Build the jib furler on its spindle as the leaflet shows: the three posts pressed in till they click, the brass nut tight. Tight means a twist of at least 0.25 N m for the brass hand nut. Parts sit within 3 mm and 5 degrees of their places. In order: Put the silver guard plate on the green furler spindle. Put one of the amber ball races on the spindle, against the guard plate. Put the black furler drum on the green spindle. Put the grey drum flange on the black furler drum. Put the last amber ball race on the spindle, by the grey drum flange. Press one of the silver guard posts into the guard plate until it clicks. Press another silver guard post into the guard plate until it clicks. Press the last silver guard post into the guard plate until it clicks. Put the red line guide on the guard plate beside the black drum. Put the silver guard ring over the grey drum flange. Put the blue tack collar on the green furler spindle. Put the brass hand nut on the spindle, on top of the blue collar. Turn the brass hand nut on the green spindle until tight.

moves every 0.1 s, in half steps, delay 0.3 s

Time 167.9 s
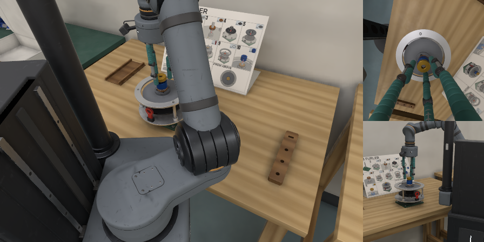C544 R469611420499600500435500576045e488527364

R501500501499392499500
R501500501499394499500
R500500500500394500500
R500500500500392500500
R500500500501392499500
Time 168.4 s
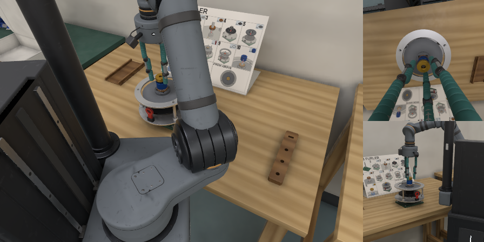C544 R469611420500600500402500482045e488526364

R500500500501392499500
R499500499499392499500
R500500500499392499500
R499500501501392499500
R500500500501390499500
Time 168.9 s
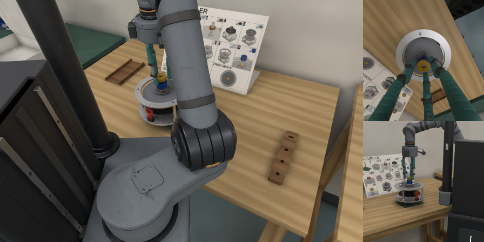C544 R469611420500600500456500410045e488525364

R501500499500390500500
R500500500500392500500
R499500501501400499500
R500500500501438499500
R500500500
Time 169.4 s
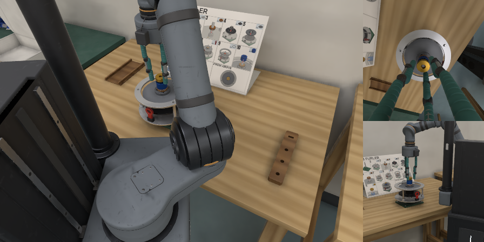C544 R470611420499600500564500423045e488525364

R500500500499498499500
R500500500499500499460
R500500500500500500460
R500500500500500500460
R500500500500500500460
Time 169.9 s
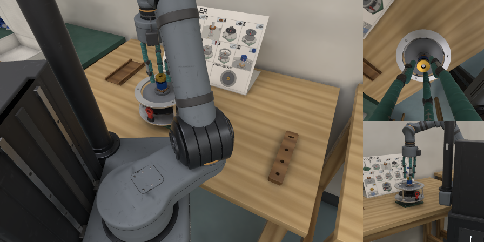C544 R469611420500600500588500453045e487524365

hold
hold
hold
hold
R500500500500508500500e503508500
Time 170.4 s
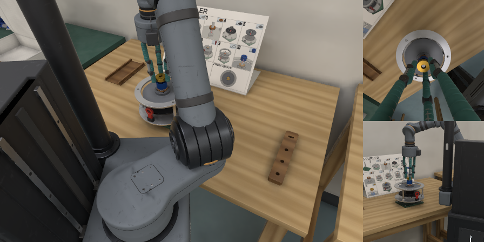C544 R469611420500600500588500453037e487525365

R500500500500546500500
R500500500500588503500
R499500499500606503500
R499500499500608503500
R499500499500610503500
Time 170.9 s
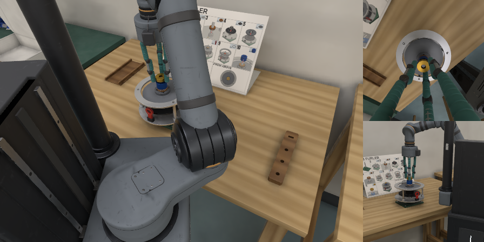C544 R469611420500600500580500440037e488526365

R499500499500610503500
R499500499500610503500
R499500499500608503500
R499500499500608503500
R499500499500608503500
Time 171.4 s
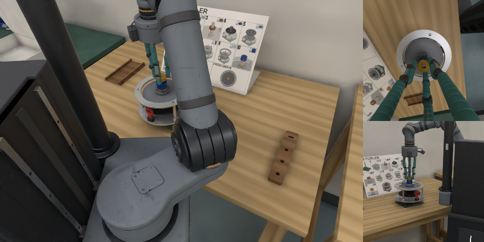C544 R469611420501600500479500402037e487526365

R499500499501608501500
R499500499501608501500
R499500499501608501500
R499500499501608501500
R499500499501608501500
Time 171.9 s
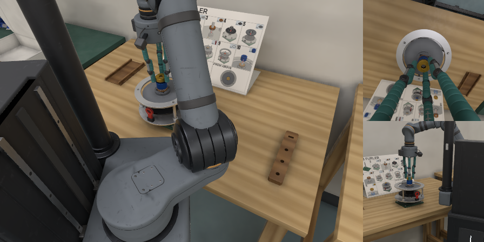C544 R469611420501600499405500468037e487526365

R499500499501608501500
R499500499501608501500e504508496
R499500499501610501500
R499500499501610501500
R499500499501608501500
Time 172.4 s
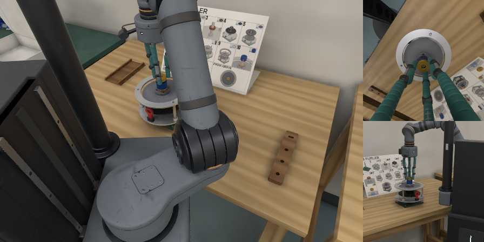C544 R470611420500600499424501565037e488527365

R499500499501608501500
R499500499501608501500
R499500499501608501500
R499500499501610501500
R499500499501610501500
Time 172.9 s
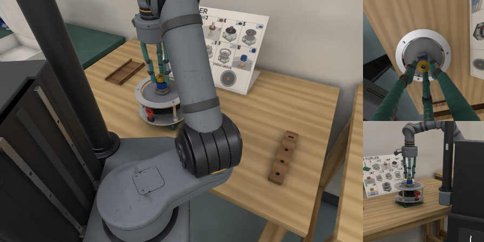C544 R469611420500600500519500598037e488528365

R499500499500602503500
R499500499500562503500
hold
R499500499500502500500
hold
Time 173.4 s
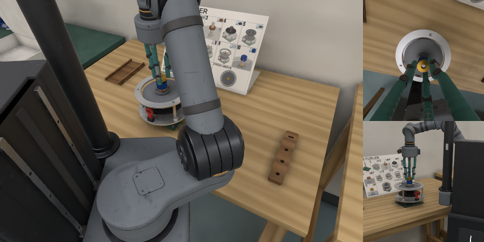C544 R469611420500600500592500539037e488529364

hold
R499500499500500500515
R499500499500500500508
hold
hold
R501500501500492500500
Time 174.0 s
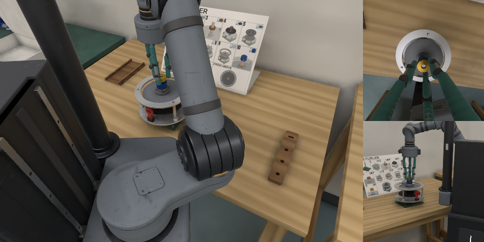C544 R469611420500600500593500536041e488529364

R501500501500456500500
R500500500500418500500
R500500500500402500500
R500500500500398500500
R500500500500398500500
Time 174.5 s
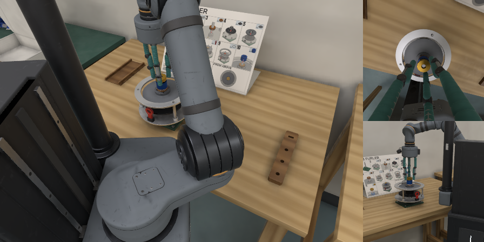C544 R469611420500600500582500557045e488529364

R500500500500398500500
R500500500501398499500
R500500500501398499500
R500500500500398500500
R501500501500398500500
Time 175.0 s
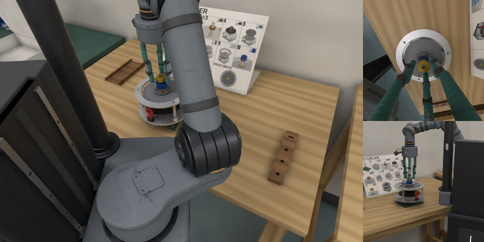C544 R469611420500600500499500600045e488528364

R501500501501398499500
R500500500500398497500
R500500500499400499500
R500500500500400500500
R500500500500398500500
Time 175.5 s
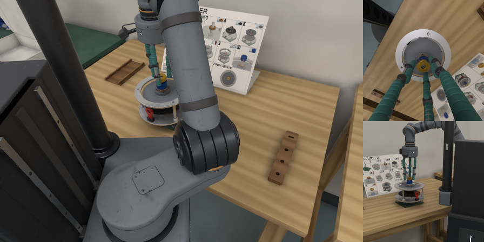C544 R469611420500600500416500555045e488526364

R500498500500398500500
R500500500500400500500
R500502500501400499500
R500500500501400499500
R500500500499400499500
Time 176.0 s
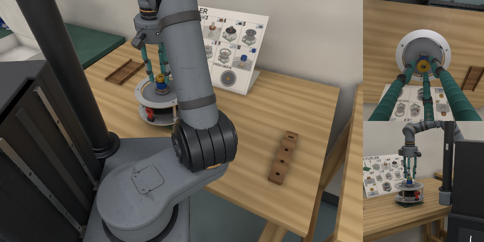C544 R469611420499600500404500471045e488526365

R500500500499398499500
R499500501501398499500
R500500500501398499500
R500500497500398500500
R500500500500398500500
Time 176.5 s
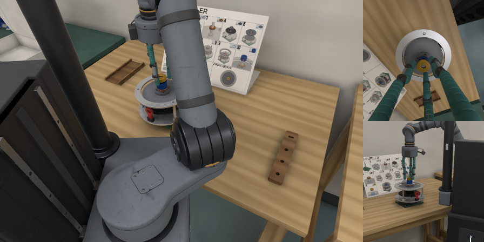C544 R469611420500600500470500405045e488525365

R501500501501406499500
R500500500501442499500
hold
R499500501499498499500
R500500500499500499460
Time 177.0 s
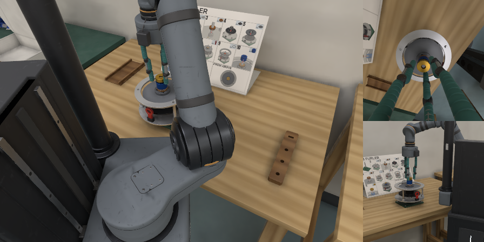C544 R470611420500600500565501424045e488525364

R500500500500500500460
R500500500500500500460
R500500500500502500460
hold
hold
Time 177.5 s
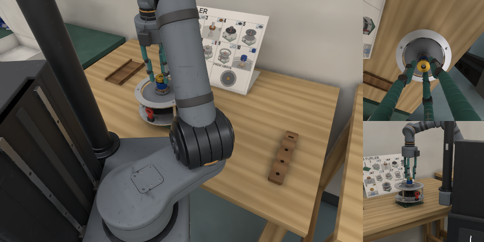C544 R469611420500600500567500426038e487525365

hold
hold
R500500500500506500500
R500500500500544500500e503510500
R500500500500584500500
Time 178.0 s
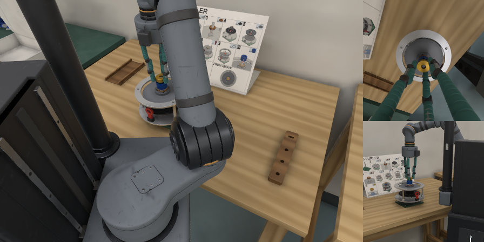C544 R469611420500600500567500426036e487525365

R499500499501602501500
R500500500500606503500
R500500500500606503500
R500500500500606503500
R499500499500606503500
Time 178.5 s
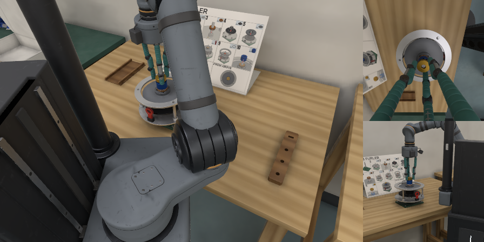C544 R469611420500600500510500400036e488526365

R499500499500606503500
R499500499500604503500
R499500499500604503500
R499500499500604503500
R499500499501604501500
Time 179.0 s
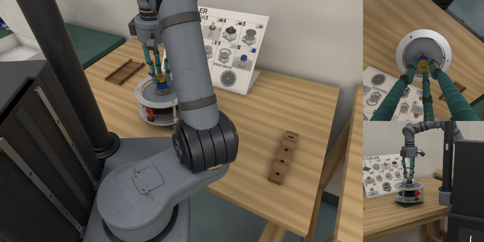C544 R469611420500600500421500439036e488526365

R499500499501606501500
R499500499500606503500
R499500499500604503500
R499500499501604501500
R499500499501606501500
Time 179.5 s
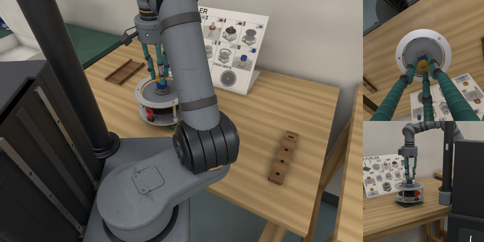C544 R469611420500600500406501534036e488527365

R499500499500606503500
R499500499500606503500
R499500499500606503500
R499500499500606503500
R499500499500602503500
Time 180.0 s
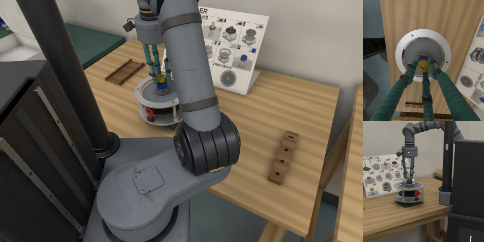C544 R469611420500600500479500598036e488527365

R499500499499584501500e503512500
R499500499499566501500
R499500499501558501500
R499500499500552500500
R499500499499532501500
